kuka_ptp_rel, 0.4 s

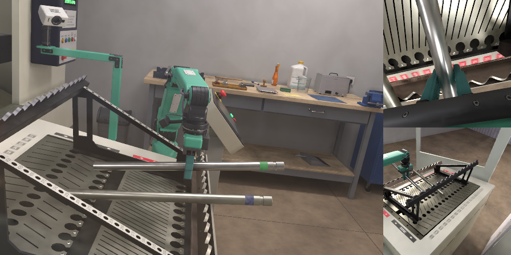R joints -10 35 60 88 100, 544 93 1007, -3 -1 -100, -100 0 3, 25. Camera 1530 56 1415, -96 3 -27, 0 99 13

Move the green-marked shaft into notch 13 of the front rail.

PTP_REL {A1 3.11, A2 -3.75, A3 4.58, A4 0.00, A5 -3.19}
GRIP(0.4)
